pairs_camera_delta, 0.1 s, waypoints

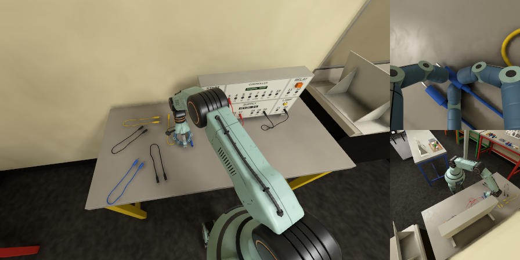R -63 85 871, 11 89 45, -22 -42 88, 13, tips 0 -17 131, 11 5 132, -13 6 132. Base. Head -9 54. Camera 762, 0 -58 -81

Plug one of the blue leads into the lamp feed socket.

position x=+1 y=-3 z=-6 rotation rx=+0.3 ry=-0.3 rz=-0.4 grip=-13 thumb thumb_x=+0 thumb_y=+3 thumb_z=+0 index index_x=-5 index_y=-2 index_z=-3 middle middle_x=+5 middle_y=-2 middle_z=-2 | base forward=+0 left=+0 turn_left=+0.0 | head pan=+0.2 tilt=+0.0
